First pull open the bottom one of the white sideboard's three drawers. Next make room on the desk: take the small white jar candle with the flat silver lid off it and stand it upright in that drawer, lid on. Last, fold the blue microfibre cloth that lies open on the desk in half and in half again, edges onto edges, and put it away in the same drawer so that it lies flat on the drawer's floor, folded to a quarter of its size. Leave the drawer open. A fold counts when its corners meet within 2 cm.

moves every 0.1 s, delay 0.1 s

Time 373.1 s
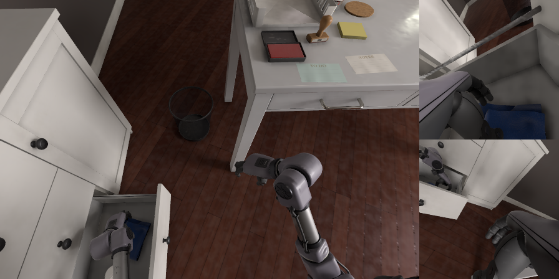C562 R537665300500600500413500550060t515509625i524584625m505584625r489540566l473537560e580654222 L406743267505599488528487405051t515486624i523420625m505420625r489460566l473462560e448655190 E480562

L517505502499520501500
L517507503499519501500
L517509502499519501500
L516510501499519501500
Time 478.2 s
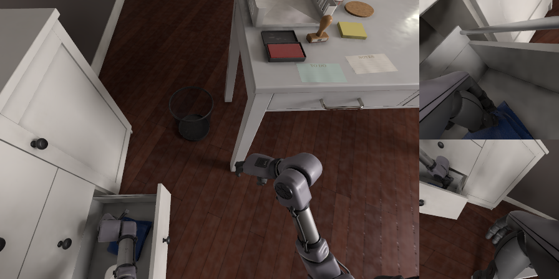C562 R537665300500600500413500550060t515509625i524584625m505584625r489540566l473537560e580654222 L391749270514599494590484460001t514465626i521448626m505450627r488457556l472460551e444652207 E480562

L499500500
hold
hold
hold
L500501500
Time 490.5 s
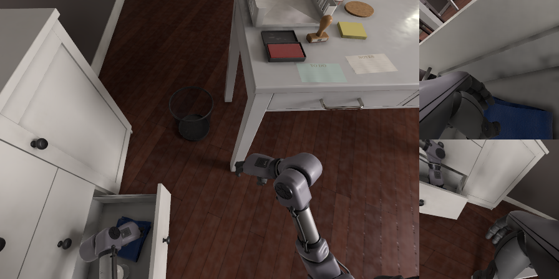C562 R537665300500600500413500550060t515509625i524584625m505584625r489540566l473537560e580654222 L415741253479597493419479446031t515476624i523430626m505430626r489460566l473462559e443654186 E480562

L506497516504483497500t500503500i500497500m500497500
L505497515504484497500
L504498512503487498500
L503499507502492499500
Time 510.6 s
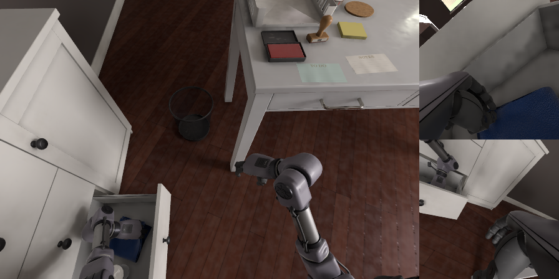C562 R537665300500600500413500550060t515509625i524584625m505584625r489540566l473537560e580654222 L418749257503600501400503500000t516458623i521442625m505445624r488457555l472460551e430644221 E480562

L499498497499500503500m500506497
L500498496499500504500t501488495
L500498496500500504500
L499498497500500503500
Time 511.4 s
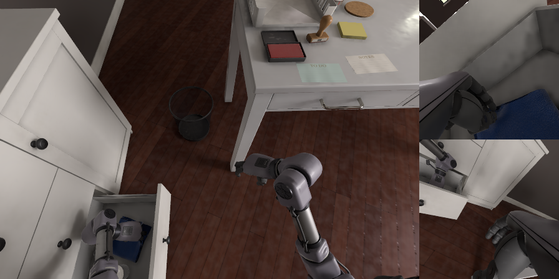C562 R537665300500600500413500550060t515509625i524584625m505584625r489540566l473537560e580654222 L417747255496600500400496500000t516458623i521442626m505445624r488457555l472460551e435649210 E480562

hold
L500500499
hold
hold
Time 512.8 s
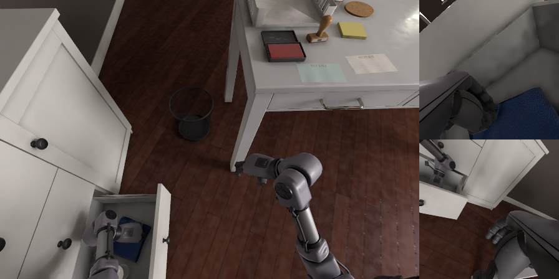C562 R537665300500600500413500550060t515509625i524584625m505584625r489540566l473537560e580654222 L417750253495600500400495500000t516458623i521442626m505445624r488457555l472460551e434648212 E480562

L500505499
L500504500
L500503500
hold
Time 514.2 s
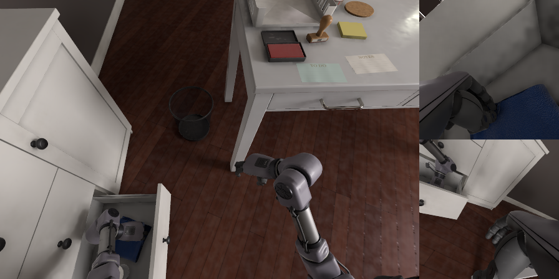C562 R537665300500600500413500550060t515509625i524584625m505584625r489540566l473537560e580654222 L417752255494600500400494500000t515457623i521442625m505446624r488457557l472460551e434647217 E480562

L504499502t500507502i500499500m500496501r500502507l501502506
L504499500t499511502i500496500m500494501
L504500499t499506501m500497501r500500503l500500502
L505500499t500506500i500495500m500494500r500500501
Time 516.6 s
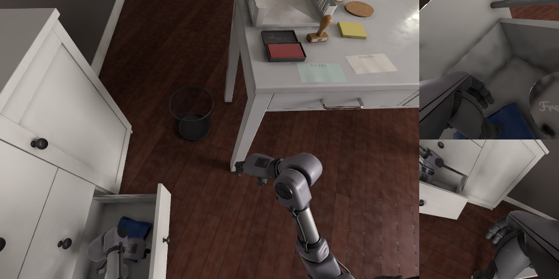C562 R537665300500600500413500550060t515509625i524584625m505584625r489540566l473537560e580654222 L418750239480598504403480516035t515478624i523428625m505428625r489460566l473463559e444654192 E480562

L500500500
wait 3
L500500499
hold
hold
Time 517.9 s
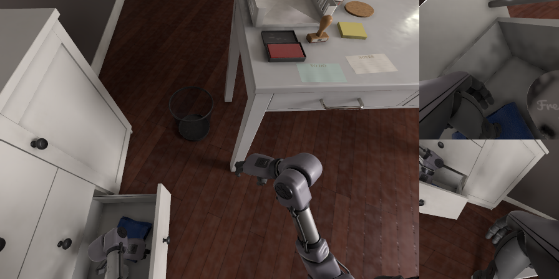C562 R537665300500600500413500550060t515509625i524584625m505584625r489540566l473537560e580654222 L418751239480598504403480517034t515478624i523429625m505429625r489460566l473463559e444654192 E480562

L498506497t500497500m500502500r500500499l500499500
L498505498t500502501m500500501r500500501l500500501
L498504499500500501500t500498500i500503500m500504500
L498502500500500502500i500501500m500501500
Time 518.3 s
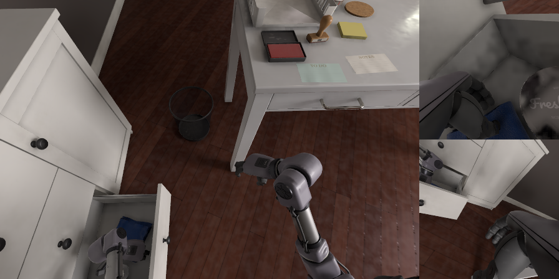C562 R537665300500600500413500550060t515509625i524584625m505584625r489540566l473537560e580654222 L417753237481598504403481517028t515474624i522431625m505431625r489460565l473462559e442653194 E480562

L499501500500500502500t500492499i500503500m500504499r500500498l500500498
L499500500t500498500i500501500m500502500r500500501l500501500
L498500500t500497500i500504500m500505500r500500501
L497499500l500500501
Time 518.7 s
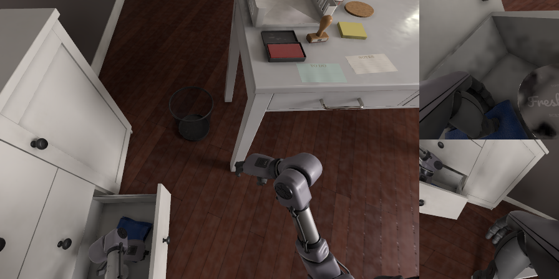C562 R537665300500600500413500550060t515509625i524584625m505584625r489540566l473537560e580654222 L417754237479598504404479517020t515469624i522433625m505434625r489460565l473463558e443654194 E480562

L497499500500500498500t500497500i500504500m500504500
L497499501500500495500i500504500
L496499501499500494500i500501500r500500499
L496498501499500494500t501491497i500504499m500505498r500500497l500500498
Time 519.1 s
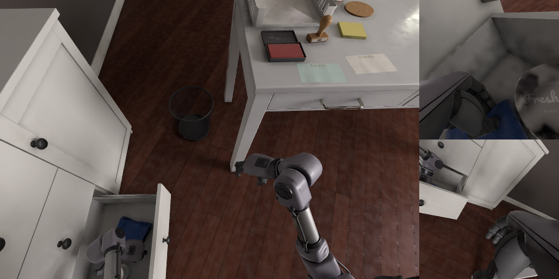C562 R537665300500600500413500550060t515509625i524584625m505584625r489540566l473537560e580654222 L416754237481598504403481517015t515468624i522437625m505438625r489460566l473463559e441653195 E480562

L497498501499500495500t501485495i499507498m500508497
L498499500499500496500t501486495r500500497l500500497
L499500500499500497500t501491497r500500497
L498500500500500498500t501491497i500505498m500504498r500500497l500500498
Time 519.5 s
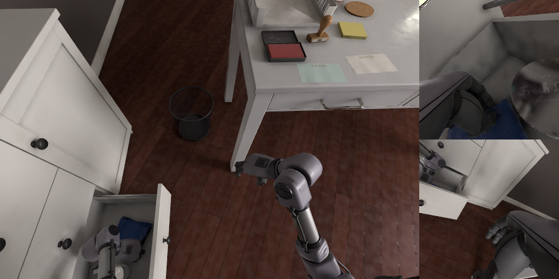C562 R537665300500600500413500550060t515509625i524584625m505584625r489540566l473537560e580654222 L415753238489599502402489517002t516459622i521442624m505444623r489460563l473463557e437652199 E480562

L498499500500500498500m500505498r500500497l500500498
L498499500t501491497r500499497l500500498
L498499500500500499500l500499498
L499500500500500499500t501491497r500499497l500499498
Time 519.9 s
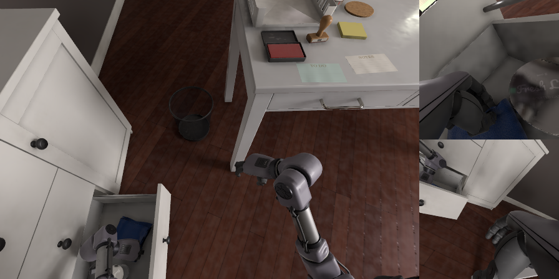C562 R537665300500600500413500550060t515509625i524584625m505584625r489540566l473537560e580654222 L414753238492600502402492517001t516459622i521442624m505444624r489460560l473463555e435651200 E480562

L499499500i500506499r500499498l500499498
L500497500l500499498
L500495499500500501500m500506498r500499499
L500494498500500502500t501490496i500506498r500499499l500499499
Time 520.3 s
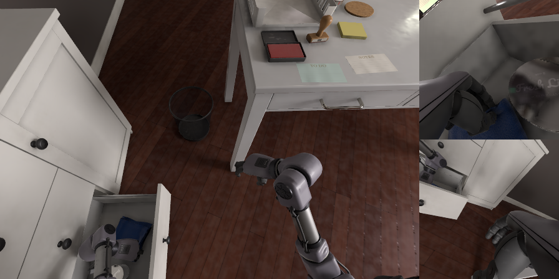C562 R537665300500600500413500550060t515509625i524584625m505584625r489540566l473537560e580654222 L414752238493600502402493517001t516459622i521442625m505444624r488458557l473461552e435651200 E480562

L500493496500500503500t501489496m500506498l500499499
L500493496i499506498
L500494495500500502500
L499496495501500502500i499507498m500506497
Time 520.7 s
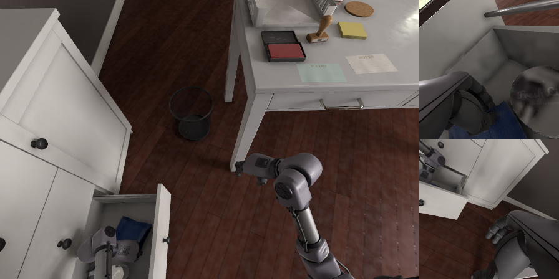C562 R537665300500600500413500550060t515509625i524584625m505584625r489540566l473537560e580654222 L414750237490599502402490517001t515459622i521442625m505445624r488457556l472460551e437652195 E480562

L499497494501500502500
L499498495
L500499497500500501500t501488496
L500500499
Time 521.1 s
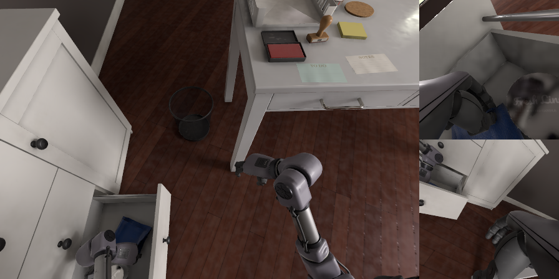C562 R537665300500600500413500550060t515509625i524584625m505584625r489540566l473537560e580654222 L413748235487599503402487517001t515459623i521443625m505445624r488457556l472460551e437653190 E480562

L500500500
Lm500507497
hold
Lt501488495
L500501499499500501500
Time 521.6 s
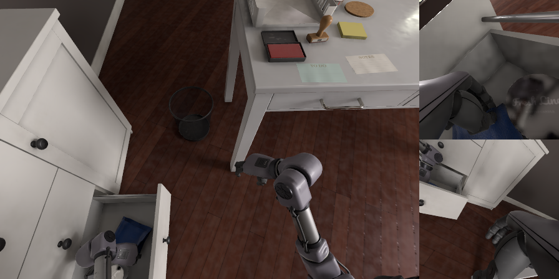C562 R537665300500600500413500550060t515509625i524584625m505584625r489540566l473537560e580654222 L413748234487599503402486517000t515459623i521443625m505445624r488457556l472460551e438653189 E480562

L499502499
L499503499498502501500
L498503499497503502500i499507497
L498504499496502502500
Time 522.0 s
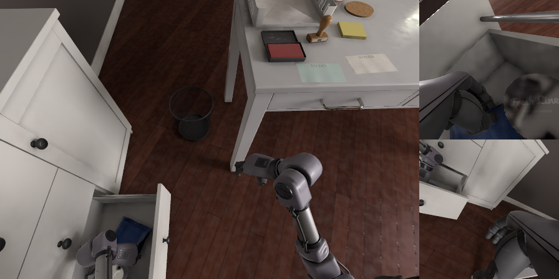C562 R537665300500600500413500550060t515509625i524584625m505584625r489540566l473537560e580654222 L413749234485599501403485519000t515459623i521443625m505445624r488457556l472460551e438653190 E480562

L498505499496501501500
L498506500497501501500
L498505501498500501500
L499504500
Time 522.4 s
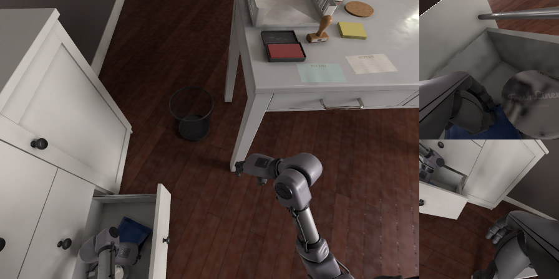C562 R537665300500600500413500550060t515509625i524584625m505584625r489540566l473537560e580654222 L412751233483599497404484521000t515459623i521443625m505445624r488457556l472460551e438652195 E480562

L499503499499500500500
hold
L500500500
hold
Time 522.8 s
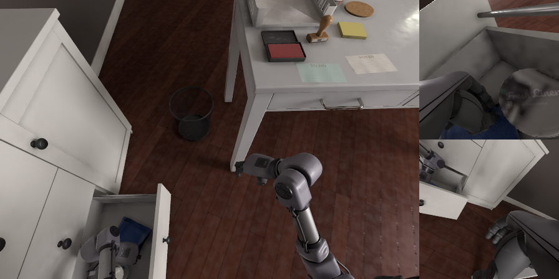C562 R537665300500600500413500550060t515509625i524584625m505584625r489540566l473537560e580654222 L411752233483598495403485521000t515459623i521443625m505445624r488457556l472460551e438652197 E480562

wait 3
L501500500t501490496i499506498m500506497
L502501500499500499500t501494498i500504499m500504499r500501502l500501502
L503501499499500498500t500501500i500501500m500499500r500501505l500501504
L503500499500500498500t499509502i500495501m500493501r500502509l500501506
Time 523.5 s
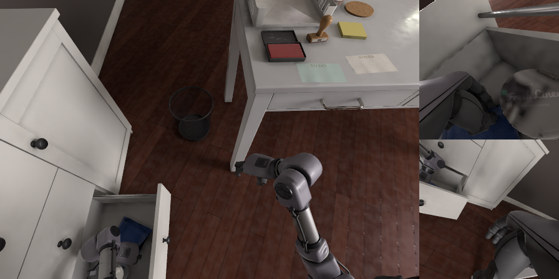C562 R537665300500600500413500550060t515509625i524584625m505584625r489540566l473537560e580654222 L412752233484599495403486521001t516460623i521442625m505445625r488458557l472461552e438652198 E480562

L503500499500500498500t499506501i500498500m500496500r500502508l500500506
L504501499499500498500t500509501i500495500m500494500r500501505l500501504
L504501499499500498500t500503500i500499500m500499500l500501503
L503500500500500498500t500504500i500496500m500496500
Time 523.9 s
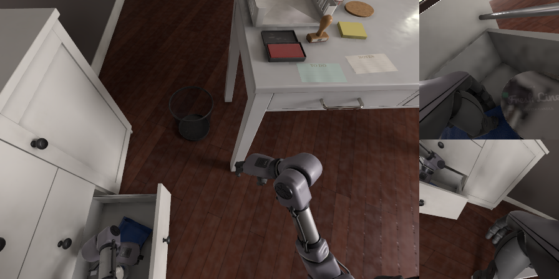C562 R537665300500600500413500550060t515509625i524584625m505584625r489540566l473537560e580654222 L413752233487599494403488521012t515467624i522439625m505440625r489460565l473461558e438652198 E480562

L502500500t500501500i500498500m500498500
L502500499500500499500t500505500i500495500m500495500
L503500499500499498500t500502500i500498500m500498500
Lt500505500i500496500m500496500
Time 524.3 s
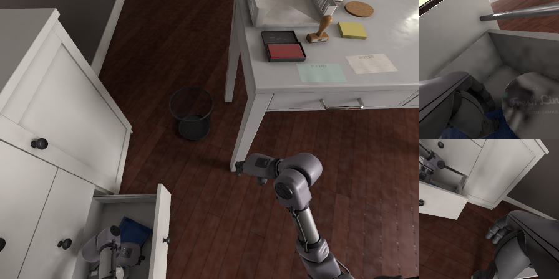C562 R537665300500600500413500550060t515509625i524584625m505584625r489540566l473537560e580654222 L415752232489599494403490521022t515472624i522434625m505435625r489460566l473462560e438652198 E480562

L502500500499500499500t500505500i500495500m500495500
L502500500499500499500
L502500501500500499500
L500500500
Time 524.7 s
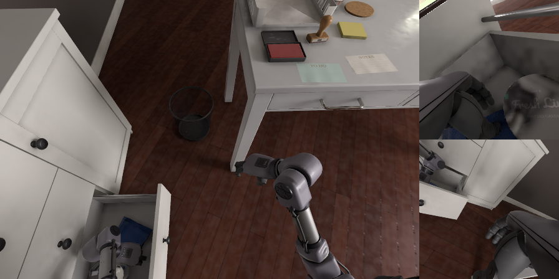C562 R537665300500600500413500550060t515509625i524584625m505584625r489540566l473537560e580654222 L416753232491599493402492521032t515476624i523429625m505430625r489460566l473462560e437652199 E480562

hold
hold
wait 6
L500498501
L501496501501500501500
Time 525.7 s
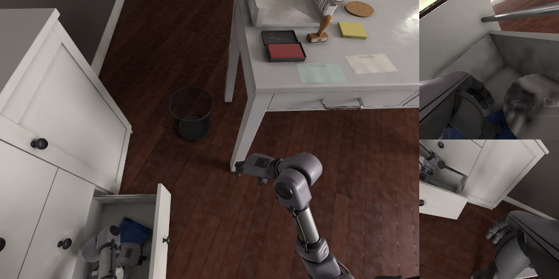C562 R537665300500600500413500550060t515509625i524584625m505584625r489540566l473537560e580654222 L416753232491599493402493521033t515477624i523429625m505429625r489460566l473462560e437652199 E480562

L501494501501500503500
L501492501502499503500t500501500
L502491504502495504500
L502491507503490504500i500499500m500499500
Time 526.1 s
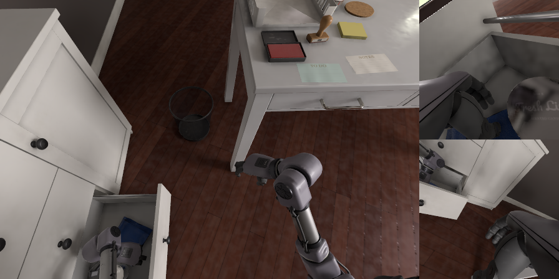C562 R537665300500600500413500550060t515509625i524584625m505584625r489540566l473537560e580654222 L416750233488599495403489520033t515477624i523429625m505429625r489460566l473462560e439653195 E480562

L502492511503486504500
L502492513503483503500t500501500
L503493514503482503500
L503493514503482503500
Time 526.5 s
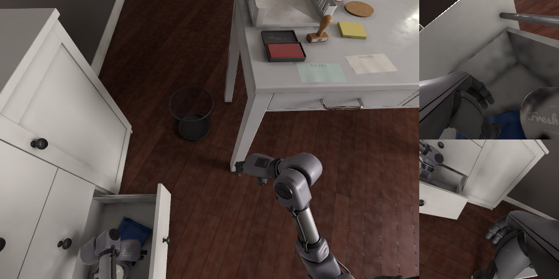C562 R537665300500600500413500550060t515509625i524584625m505584625r489540566l473537560e580654222 L417746237483599496401483501034t515478624i523428625m505428625r489460566l473462560e441653188 E480562

L503494514503482503500
L502494514503481502500m500499500
L501495514503481501500
L500495515503481500500
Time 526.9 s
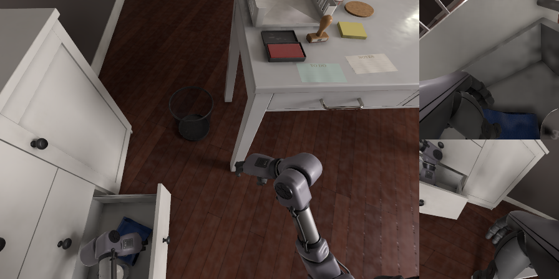C562 R537665300500600500413500550060t515509625i524584625m505584625r489540566l473537560e580654222 L418744243481598495405480475035t515478624i523428625m505428625r489460566l473462560e442654185 E480562

L500495516504481499500
L501495515504481499500t500501500i500499500
L501496514503482500500
L501496514503481500500
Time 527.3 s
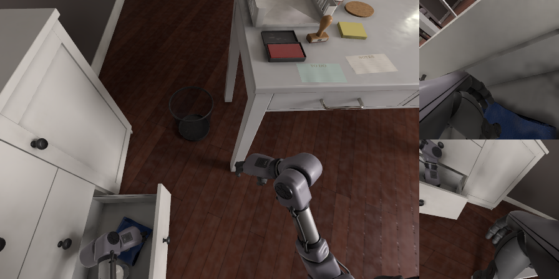C562 R537665300500600500413500550060t515509625i524584625m505584625r489540566l473537560e580654222 L418742249483598494416482449036t515478624i523428625m505427625r489460566l473462560e443654182 E480562

L501496514503482499500
L501496513503484499500
L500497510502488500500
L500498507502491500500
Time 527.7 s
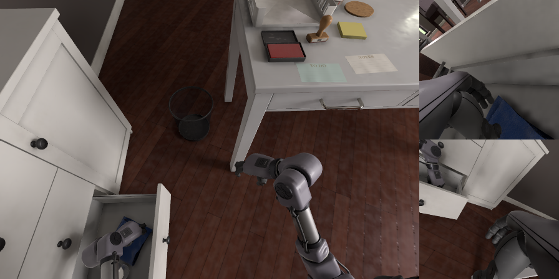C562 R537665300500600500413500550060t515509625i524584625m505584625r489540566l473537560e580654222 L418740255486599494431485429037t515479624i523427625m505427625r489460566l473462560e445654181 E480562

hold
hold
L500500500
hold
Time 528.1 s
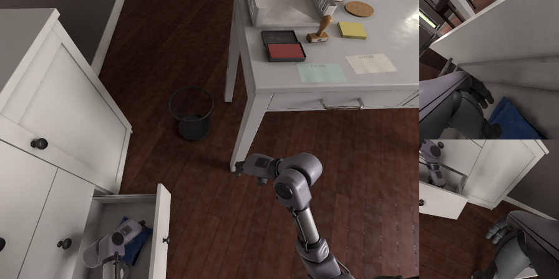C562 R537665300500600500413500550060t515509625i524584625m505584625r489540566l473537560e580654222 L419740257486599494437487423037t515479624i523427625m505427625r489460566l473462560e446654181 E480562

Lt500499500i500501500m500501500
L501503500500497499500t501496500i500502500m500502500l500500499
L502507499500494498500t500499500m500501500l500501500
L504513499501490496500t500498500i500502500m500501500
L506517499502486495500t500501500i500501500
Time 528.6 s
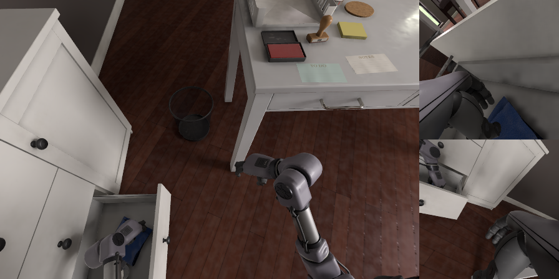C562 R537665300500600500413500550060t515509625i524584625m505584625r489540566l473537560e580654222 L419741256488599494442488420033t515477624i523429625m505429625r489460566l473463559e446654181 E480562

L506518500502487495500
L505517499502489496500l500499500
L502513500502494497500t500500501
L501510500501497499500t500499500m500501500
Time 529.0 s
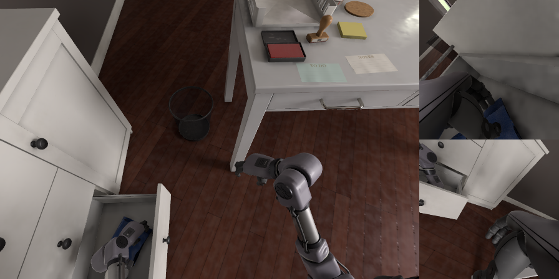C562 R537665300500600500413500550060t515509625i524584625m505584625r489540566l473537560e580654222 L422749256496600495456494411033t515477624i523430625m505429625r489460566l473463560e447654182 E480562

L499508500t500497500i500502500
L500507500500500500500t501492498i500505499m500504499r500500498l500500498
L500506499t500498500i500502500m500502500r500500501l500501500
L500505498t500498500i500501500r500500501
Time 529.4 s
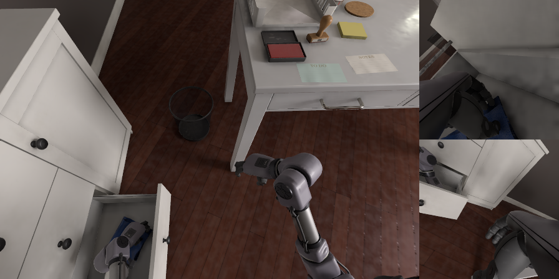C562 R537665300500600500413500550060t515509625i524584625m505584625r489540566l473537560e580654222 L422752256497600495457494410028t515474624i522432625m505431625r489460565l473462559e446654184 E480562

L499503498t500495500i500502500m500502500r500500499l500500499
L499501498t500499500i500502500m500502500r500501500l500499500
L498500498499500500500t500498500i500504500m500504500
L499500498i500501500m500500501r500500501l500500501
